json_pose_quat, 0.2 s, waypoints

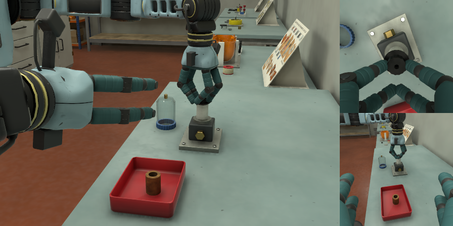R 573 -168 264, -2 97 -24, 100 2 -1, 112, tips 19 -66 131, 19 66 131, -19 66 131, -19 -66 131. L 571 259 124, 0 0 -100, 97 -22 0, 19, tips 19 18 131, 19 -18 131, -19 -6 127, -19 6 127. Base. Camera 834 -560 410, -36 86 -35, 92 38 0
{"right": {"position": [0.573, -0.168, 0.264], "rotation": [0.444, -0.551, -0.561, -0.429], "gripper": 0.112, "thumb": [0.019, -0.066, 0.131], "index": [0.019, 0.066, 0.131], "middle": [-0.019, 0.066, 0.131], "ring": [-0.019, -0.066, 0.131]}, "left": {"position": [0.571, 0.259, 0.124], "rotation": [0.000, 0.782, 0.623, 0.003], "gripper": 0.019, "thumb": [0.019, 0.018, 0.131], "index": [0.019, -0.018, 0.131], "middle": [-0.019, -0.006, 0.127], "ring": [-0.019, 0.006, 0.127]}, "base": [0.000, 0.000, 0.000]}

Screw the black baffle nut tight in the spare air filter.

{"right": {"position": [0.572, -0.168, 0.264], "rotation": [0.443, -0.551, -0.561, -0.430]}, "left": {"position": [0.561, 0.264, 0.125], "rotation": [-0.001, 0.938, 0.347, 0.003], "gripper": 0.005, "thumb": [0.019, 0.003, 0.125], "index": [0.019, 0.003, 0.122], "middle": [-0.019, 0.001, 0.123], "ring": [-0.019, -0.001, 0.123]}}
